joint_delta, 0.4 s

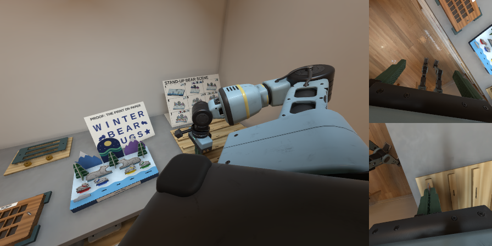R joints 71 110 -71 132 88 -68 -27, 252 -485 85, 1 0 -100, 77 -63 0, 2. L joints 119 25 -70 87 -82 115 -115, 493 125 331, 0 0 -100, 0 -100 0, 110. Torso joints 464. Base. Head -63 34. Camera 115 -79 541, 37 -74 -56, -89 -45 0

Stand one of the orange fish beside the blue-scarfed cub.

R510320606487483355634498 B500500500
